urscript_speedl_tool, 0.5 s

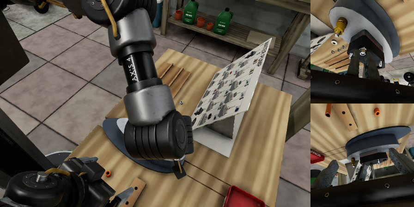R -85 476 158, 35 81 47, -80 0 60, 110. L 43 518 290, -6 88 47, -99 -1 -12, 12. Base. Camera 1468, 4 77 63, 100 -5 0

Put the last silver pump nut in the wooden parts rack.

speedl(in_tool([0.000, 0.000, 0.000, 0.00, 0.00, 0.00]), a=5) # right
rq_move(0) # right
speedl(in_tool([0.000, 0.002, 0.000, -0.34, 0.01, -0.66]), a=5) # left
rq_move(255) # left
set_base([0.000, 0.000, 0.000])
